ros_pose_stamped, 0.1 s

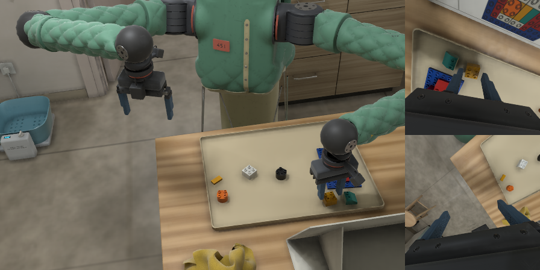R 728 -103 263, 0 0 -100, 0 100 0, 110. L 729 385 42, 0 0 -100, 47 -88 0, 42. Camera 1605 334 1067, -69 -23 -68, -25 97 -8
right_pose: {position: {x: 0.7283, y: -0.1035, z: 0.2633}, orientation: {x: 0.000, y: -1.000, z: 0.001, w: 0.001}}
right_gripper: {position: 0.1100}
left_pose: {position: {x: 0.7291, y: 0.3846, z: 0.0423}, orientation: {x: 0.970, y: 0.241, z: 0.000, w: 0.000}}
left_gripper: {position: 0.0416}

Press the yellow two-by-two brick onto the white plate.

right_pose: {position: {x: 0.7282, y: -0.1034, z: 0.2632}, orientation: {x: 0.000, y: -1.000, z: 0.001, w: 0.001}}
left_pose: {position: {x: 0.7291, y: 0.3856, z: 0.0295}, orientation: {x: 0.969, y: 0.246, z: 0.000, w: 0.001}}
